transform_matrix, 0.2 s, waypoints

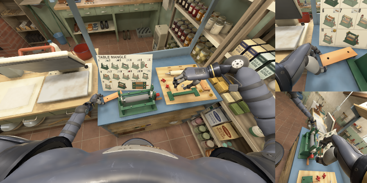R 428 -208 312, 2 26 -97, 8 96 26, 40, tips 15 19 124, 24 75 125, 6 75 125, -10 40 66, -21 39 60. L 464 299 25, 30 -49 -82, -87 -49 -3, 29, tips 15 -15 124, 15 -76 125, 6 -43 69, -10 -40 62, -21 -40 55. Base. Camera 118 4 746, 52 3 -85, 6 -100 0
right matrix: -0.996 0.084 0.021 0.428 0.086 0.962 0.258 -0.208 0.001 0.259 -0.966 0.312; gripper: 0.040; thumb: 0.015 0.019 0.124; index: 0.024 0.075 0.125; middle: 0.006 0.075 0.125; ring: -0.010 0.040 0.066; little: -0.021 0.039 0.060
left matrix: 0.384 -0.874 0.299 0.464 -0.722 -0.486 -0.492 0.299 0.575 -0.028 -0.817 0.025; gripper: 0.029; thumb: 0.015 -0.015 0.124; index: 0.015 -0.076 0.125; middle: 0.006 -0.043 0.069; ring: -0.010 -0.040 0.062; little: -0.021 -0.040 0.055
base: 0.000 0.000 0.000

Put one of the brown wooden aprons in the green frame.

left matrix: 0.383 -0.874 0.300 0.464 -0.722 -0.486 -0.492 0.299 0.575 -0.028 -0.817 0.028; gripper: 0.015; thumb: 0.015 -0.025 0.123; index: 0.016 -0.067 0.124; middle: 0.006 -0.043 0.067; ring: -0.010 -0.040 0.059; little: -0.021 -0.040 0.054
